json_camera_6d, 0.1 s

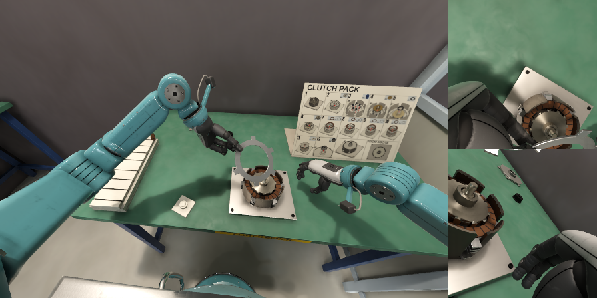R 283 115 544, -5 59 80, -43 -74 52, 40, tips 15 19 124, 23 74 125, 7 74 125. L 37 1 458, 89 46 7, 31 -48 -82, 0, tips 15 -39 124, 17 -50 125, 6 -44 63. Base. Camera 546, 0 -68 -74
{"right": {"position": [0.283, 0.115, 0.544], "rotation": [-0.901, 0.322, -0.290, -0.431, -0.737, 0.520], "gripper": 0.040, "thumb": [0.015, 0.019, 0.124], "index": [0.023, 0.074, 0.125], "middle": [0.007, 0.074, 0.125]}, "left": {"position": [0.037, 0.001, 0.458], "rotation": [0.342, -0.751, 0.565, 0.313, -0.476, -0.822], "gripper": 0.000, "thumb": [0.015, -0.039, 0.124], "index": [0.017, -0.050, 0.125], "middle": [0.006, -0.044, 0.063]}, "base": [0.000, 0.000, 0.000]}

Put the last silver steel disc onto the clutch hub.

{"right": {"position": [0.283, 0.115, 0.543], "rotation": [-0.901, 0.322, -0.291, -0.431, -0.738, 0.520], "gripper": 0.040, "thumb": [0.015, 0.019, 0.124], "index": [0.023, 0.075, 0.125], "middle": [0.007, 0.075, 0.125]}, "left": {"position": [0.058, 0.015, 0.461], "rotation": [0.245, -0.725, 0.644, 0.238, -0.599, -0.765], "gripper": 0.000, "thumb": [0.019, -0.060, 0.115], "index": [0.020, -0.031, 0.117], "middle": [0.006, -0.045, 0.063]}, "base": [0.000, 0.000, 0.000]}
